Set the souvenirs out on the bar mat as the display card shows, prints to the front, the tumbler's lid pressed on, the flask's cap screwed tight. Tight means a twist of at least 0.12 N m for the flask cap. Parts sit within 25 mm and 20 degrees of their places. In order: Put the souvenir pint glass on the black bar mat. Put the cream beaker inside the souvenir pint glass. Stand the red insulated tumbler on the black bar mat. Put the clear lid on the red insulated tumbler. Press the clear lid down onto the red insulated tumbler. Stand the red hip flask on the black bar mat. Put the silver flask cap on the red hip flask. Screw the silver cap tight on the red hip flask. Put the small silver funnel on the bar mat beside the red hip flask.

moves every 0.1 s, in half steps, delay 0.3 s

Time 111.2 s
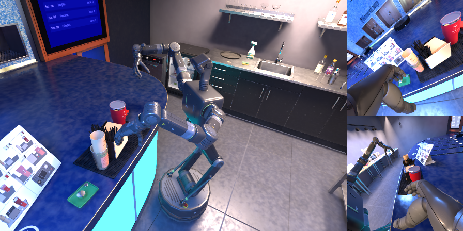C536 R456663599565564460446502416082t515499625i521596626m504595626r487595622l472595607e509635663 L461664416500600500598500479075t515498624i521408625m504408625r488408621l472407608e547656424

Rt500495499r502483458l505471453
hold
hold
hold
R480524484505496511500t500501500i500502499m500498500l500501496
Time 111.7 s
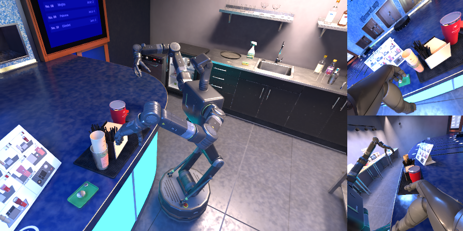C536 R456663599565564460446501416096t515488623i523602626m506606625r490540569l479537568e509635663 L461664416500600500598500479075t515498624i521408625m504408625r488408621l472407608e547656424

R454550470510490524500m500499500l500501497
R432572456514486534500t500513503i500496501m500491501r500501498l500501497
R428580453514484536500t500504501i500502499m500497500r500500499l500500499
R427586451515484538500m500498500
R429588451513484540500r500500501
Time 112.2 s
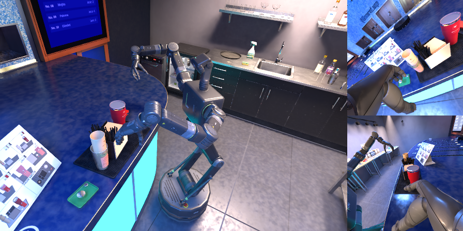C536 R450669596560572465450500413096t515489623i523599626m506605625r490540567l479539560e505635661 L461664417500600500598500479075t515498624i521408625m504408625r488408621l472407608e547656424

R431588450513486540500
R431586450513486540500
R432584452515486540500
R430584455515486540500
R431582458513486538500
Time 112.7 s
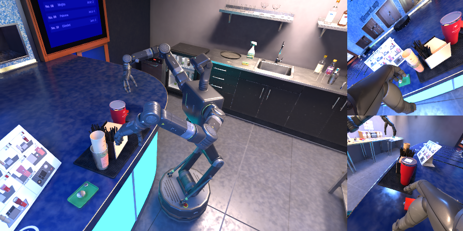C536 R431691585540590481462497407091t515493624i523597627m506601625r490540566l479539559e489635650 L461664416500600500598500479075t515498624i521408625m504408625r488408621l472407608e547656424

R433578460512486536500
R443564466509488531500
R456552471508492527500
R471538480507494521500
R480528486506496515500
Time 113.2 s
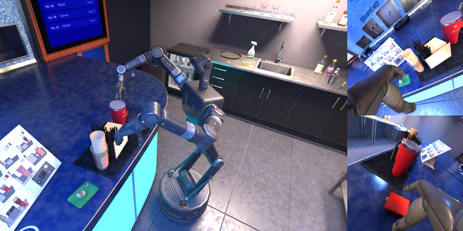C536 R414711575513599496475499403091t515493624i523597627m506601625r490540566l479539559e476638637 L461664416500600500598500479075t515498624i521408625m504408625r488408621l472407608e547656424

R490514492502496510500
R495506495
hold
hold
hold
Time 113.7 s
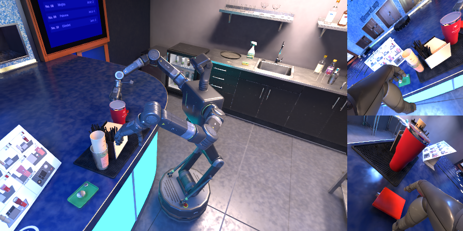C536 R407719571500600500479500402091t515493624i523597627m506601625r490540566l479539559e471641631 L461664416500600500598500479075t515498624i521408625m504408625r488408621l472407608e547656424

hold
hold
R503498503
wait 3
R505522497
R509546494
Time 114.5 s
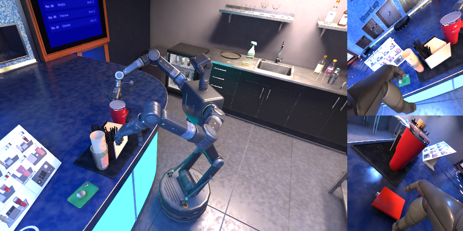C536 R407719571500600500479500402091t515493624i523597627m506601625r490540566l479539559e470641631 L461664416500600500598500479075t515498624i521408625m504408625r488408621l472407608e547656424

R509558494
R505548497
R502536500
R502526502
R502514502
R504506501
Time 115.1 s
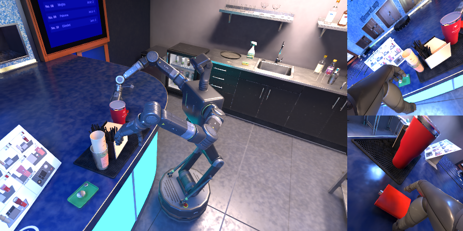C536 R408728570500600500480500402091t515493624i523597627m506601625r490540566l479539559e468645631 L461664416500600500598500479075t515498624i521408625m504408625r488408621l472407608e547656424

R502500502
hold
hold
Rt500506500i501502498m500495500
hold
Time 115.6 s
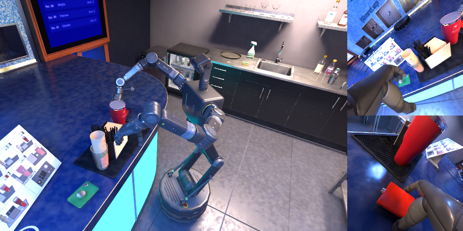C536 R408732570500600500480500402091t515493624i523597627m506601625r490540566l479539559e467647631 L461664416500600500598500479075t515498624i521408625m504408625r488408621l472407608e547656424

Rt500506500m500495500
Rt500505500m500495500
Rt500506500i500504498m500495500
Rt500506500i500505498m500495500
Rt500505500i500509498m500495500
Rt500505500m500495500
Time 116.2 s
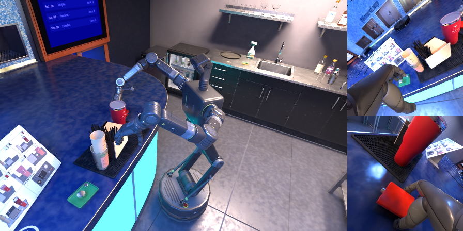C536 R408732570500600500479500402080t515500624i523595627m506595625r490540566l479539559e467647631 L461664416500600500598500479075t515498624i521408625m504408625r488408621l472407608e547656424

Rt500505500m500495500
Rt500501500m500499500
Rt500507500i500499500m500496499r500500499
Rt501515499i500494501m500493499r500500497l501500498
Rt501521498i500492502m500490499
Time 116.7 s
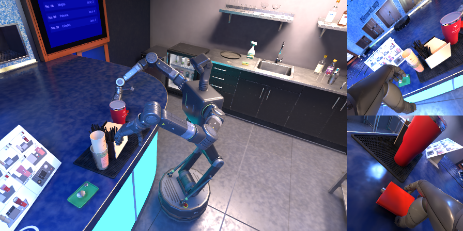C536 R408732570500600500479500402073t515507624i523602626m506589625r490540566l479539559e467647631 L461664416500600500598500479075t515498624i521408625m504408625r488408621l472407608e547656424

Rm500489499r500500497l501501497
Rt500519498i500497500m500486498r500500497
Rm500485498l501500498
Rr500500497l500500498
Rt500519498i500499500r500500497l500500498
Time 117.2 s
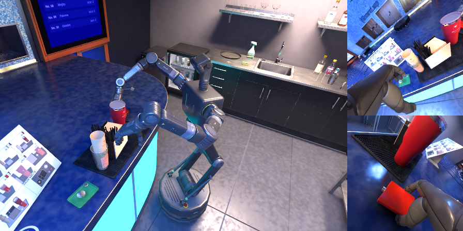C536 R408732570500600500480500402066t516511624i523593628m506590625r490540563l479539557e467647631 L461664416500600500598500479075t515498624i521408625m504408625r488408621l472407608e547656424

hold
Rr500501497l500501498
Lt500501500i501498500m500499500r500501500
Lt500506500i501493500m501495500r500516497l501507502
Rr499501499l500501499 Lt500510499i502489499m501490500r501543480l504534499
Lt500512499i502489499m502488500r502547460l507552478
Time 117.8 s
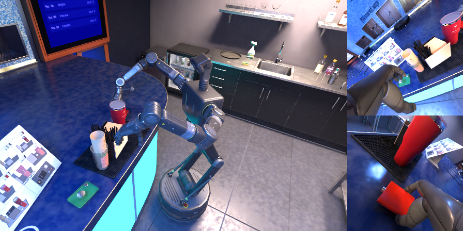C536 R408732570500600500479500402066t516510624i523592628m506589625r491540559l479540553e467647631 L461664416500600500598500479075t515498624i521408625m504408625r488408621l472407608e547656424

Li502493499m502490500r502532450l505543455
Rr500501499l500501499 Lr501512466l502519455
Lm500498500r501502488l500501476
Lr500500498l499498492
Lr500500498l500499497
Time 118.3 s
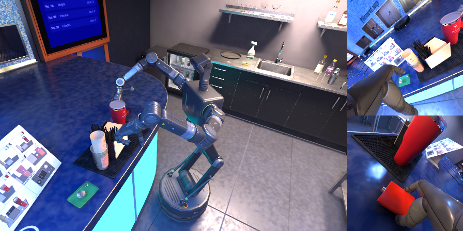C536 R408732570500600500479500402066t516510624i523592628m506589625r490542557l478541552e467647631 L461664416500600500598500479096t515511623i523395624m506396626r489458583l479460588e547656424

R502488500 L505496521501502504500t500490501i500509501m500506499r500500496l500500496
R502470500e505492503 L507494558502504508500t500484501i500514501m500511499
R505446497500500498500 L513490591503508514500t500485501i500514501m500512500l501500499
R511428495497502495500 L517488611504510516500t500488500i500512500m500513500
R526414488493506487500 L519488619504512518500t500487500i500512500m500513500
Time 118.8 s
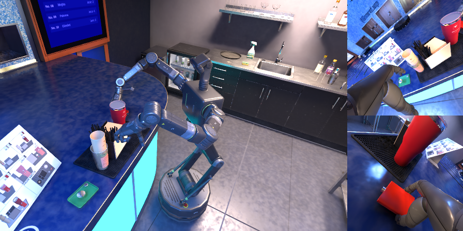C536 R408732570500600500479500402066t516510624i523592628m506589625r490542556l478542551e467647631 L461664417499600500598501479096t515510623i524397625m506395625r490460567l478461561e548657423

R546412477486508476500 L518490621504512518500t500493500i500511500m500512500
R563416469482510467500 L516490622504512519500t500494500i500504500m500511500e519506494
R570426467481512463500 L515490620506510519500t500496500i500504500m500505500
R572434467481512463500 L519488619506510517500m500504500
R574436465479512462500 L520488623506512517500
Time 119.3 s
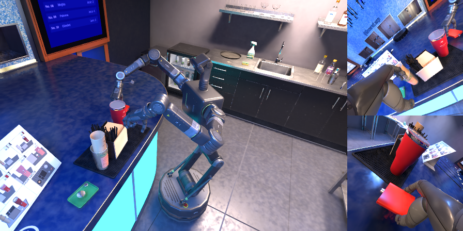C536 R412716567507600496476497403065t515510624i523592628m506589625r490542556l478542551e472640632 L464662442487599502595513472056t515488624i524419626m506415625r490460566l479461560e554661420

R573436463479512462500 L520490625504512518500t501487498i499508499m500507499r500499498l500500498
R570436463479512462500t499520498r500501500 L520492623504512518500t501497500i500502500m500501500r500499500l500500499e489490505
R570436465481510463500 L520494623504512518500t500502500i500499500m500499500r500500501l500500501e483486508
R572438465479512464500 L520494621506512519500l500500501e478484511
R572440467479512464500 L518496621506510519500
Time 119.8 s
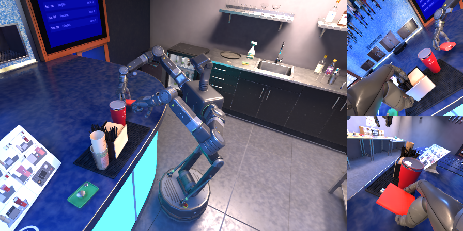C536 R430700558535591478465491407065t515510624i523592628m506589625r490542556l478542551e477635636 L467660471473596508589528464044t515482624i524424625m506423625r490460566l479461559e555661420

R570442467482512465500e519504530 L517492619504510519500
R561448472485508469500e516506525 L517490619504512518500
R550458476486508475500e513504520 L517490617504512518500
R539466481487506480500t502520498i500501500 L516492613504512518500
R532472487491504486500 L516494605504510518500
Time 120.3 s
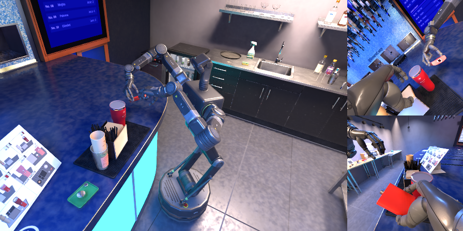C536 R447685549557572460453488412065t514510624i523592628m506589625r490543556l478542551e483634642 L470658500460590514580542458046t515484624i524423625m506423625r490460566l479461560e549657423

R522482491496502491500 L515496591503508514500
R513490495497502495500 L511494575505506511500
R507494496 L510494559502506510500
L508494545502504508500
L507496531501504506500e484488520
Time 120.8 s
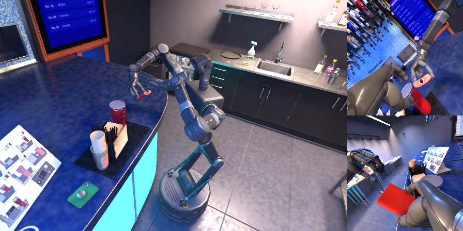C536 R456677544565559452448489416065t515511624i523593628m506590625r490543556l478542551e485634645 L473657526450584520570553453046t515484624i524423625m506423625r490460566l479461560e536650431

L506496517
hold
hold
hold
hold
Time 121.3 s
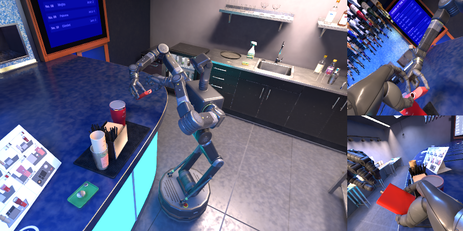C536 R457677544565558451447489416065t515511624i523593628m506590625r490543556l478542551e485634646 L474656537446581523565558451046t515484624i524423625m506423625r490460566l479461560e530647437

hold
hold
R503498497 L503498497
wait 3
L501514496506502507500
L498528492510502516500
L495540489515504519500
L491538490515504521500
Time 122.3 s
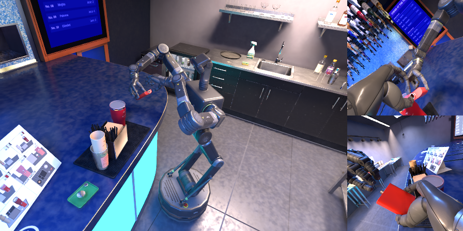C536 R457677544565558451447489416065t515511624i523593628m506590625r490543556l478542551e485634646 L474656537446581523565558451046t515484624i524423625m506423625r490460566l479461560e530647437

L488540494514504517500
L488538501509504514500
L487530505
L487522507
L489514507
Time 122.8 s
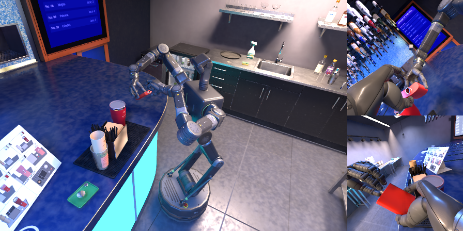C536 R457677544565558451447489416065t515511624i523593628m506590625r490543556l478542551e485634646 L471664536436570532555571456046t515484624i524423625m506423625r490460566l479461560e529662432

L491510506
L497504503
hold
hold
Lt500497500i500503500m500502500
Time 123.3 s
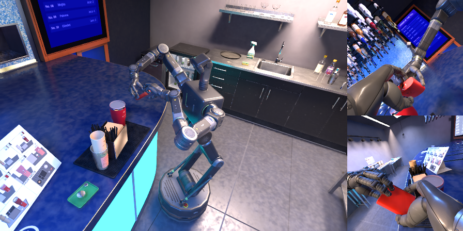C536 R457677544565558451447489416065t515511624i523593628m506590625r490543556l478542551e485634646 L468669537434567534552573457046t515484624i524423625m506423625r490460566l479461560e526669433

Lt500494500i500505500m500504500
Li500505500m500504500
Lt500496500i500505500m500504500
Lt500496500i500505500m500504500
Li500505500m500504500
Lt500497500i500505500m500504500
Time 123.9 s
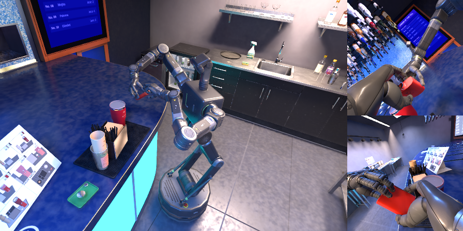C536 R457677544565558451447489416065t515511624i523593628m506590625r490543556l478542551e485634646 L467670537434567534552573457037t515479624i524428625m506426625r490460566l479461560e526670433

Lt500497500i500505500m500504500
Lt500496500i500505500m500504500
Lt500496500i500505500m500504500
Lt500496500i500505500m500504500
Lt500501500i500501499m500504500
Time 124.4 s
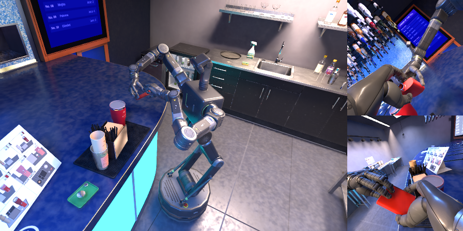C536 R457677544565558451447489416065t515511624i523593628m506590625r490543556l478542551e485634646 L467670537434567534552573457026t515475624i524435626m506432625r490460566l479461560e526669433

Rt502518498i500497500m500485499 Li500500499m500504500
Lm500504501
Lm500504500
Lt501491498i499503499m500502498r500500499
Lt502475492i498510497m500509495r500500497l500500498
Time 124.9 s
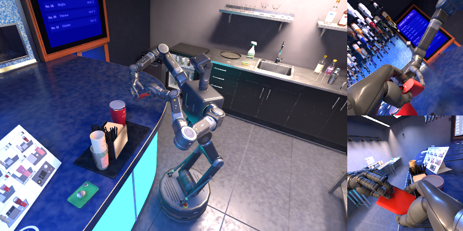C536 R457677544565558451447489416065t515511624i523592628m506590625r490543556l478542551e485634646 L467669537434567534552573457022t515474624i524437625m506438625r490460566l479461560e526669433

Lt504462484i497517494m499515492
Rt500509499i500499500m500492499 Lt504461482i497519492m499519490r500500497l501500497
Rt499500500i500499500m500499500 Li497520492m499520490r500500497
R504498499t500499500i500501500m500501500 Li498521492r500500497l501499497
Rt500499500i500502500m500502500 Lr500500497
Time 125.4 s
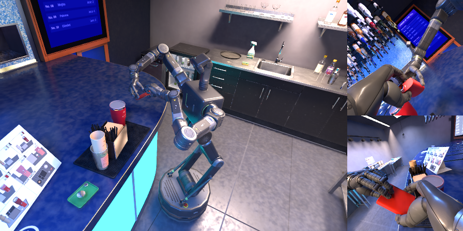C536 R457677544565558451447489416065t516511624i523592628m506590626r490543556l478542551e485634646 L467669537434567534552573457017t515470623i523438625m506439625r490460564l478461558e526670433

Rt500499500i500503500m500502500 Li498519492r500500497l500500498
Rt500498500i500503500m500503500 Lm495520489l500500498
Rt500486500i500506499m500508500r500498503l501498502 Lt507462482r500499497l500500498
Rt500485500i500507498r500497504l500499503
Ri500508498r500498506l501498506 Lt507461481m504518490l500499498
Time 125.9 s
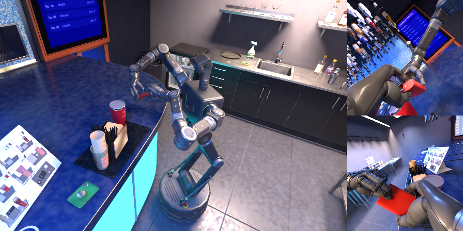C536 R457677544565558451447489416070t516508624i523595627m506592626r490543556l478542551e485634646 L467670537434567534552573457016t513470624i524440625m510439625r490460560l479460554e526670433

Ri500506498l500499504 Lt504460481m505516492r499499499
Rr500500503
Rm501501500r500500502l500500502 Lt501461481r499499499l500499499
Ri500501500r500500502
Ri501500500r500500502l500500502
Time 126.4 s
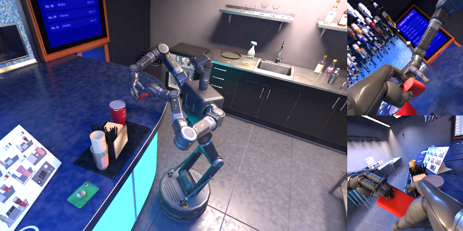C536 R457677544565558451447489416093t515493624i523603625m506600626r490540562l479540556e485634646 L467670537434567534552573457016t518471624i524439625m506441624r490459557l478459551e526670433

R500494502i500498500r500500502 Lr500498499
R497490505i500497500
R490484510l501499501
R483480514
R476472520
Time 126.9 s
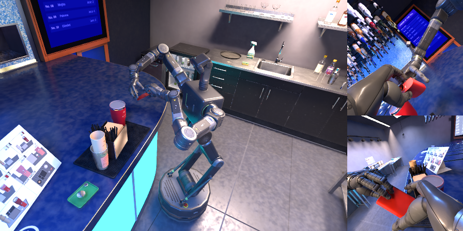C536 R457676544565558451447489416093t515493624i524601625m507600626r490540565l478540559e485634646 L467670537434567534552573457016t517471624i524439625m505440625r490457556l478458551e526669433

R467466526 Lt501461482
R470468523 L499506494499498494500
R483480514 L489522488494494485500e504480499
L481536480492490473500
L480546474488488468500
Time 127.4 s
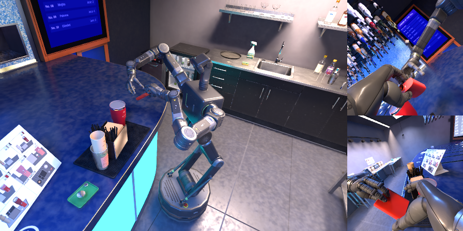C536 R451671549565558451447489416092t515493624i523600625m507601626r490540566l479539560e486633646 L467670537434567534552573457016t516471624i524439625m505440625r490457555l478458551e526669433

L479550472488488464500
L479550472485488462500
L477550472487488462500
L478552474488488464500
L478554474488488464500
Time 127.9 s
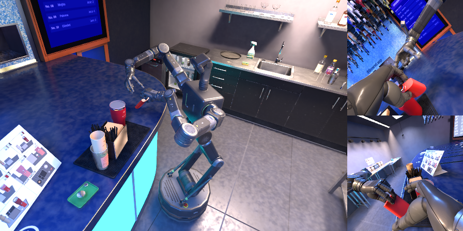C536 R449669550565558451447489416092t515493624i523600625m507601626r490540566l479539560e486633645 L463681532450583524571555457016t516471624i524439625m505440625r490457555l478458551e526665434

L477552472486488464500
L477550472486488464500
L478546474487490468500e481490523
L481540480489492472500
L484532483493492477500t501462482m500518490
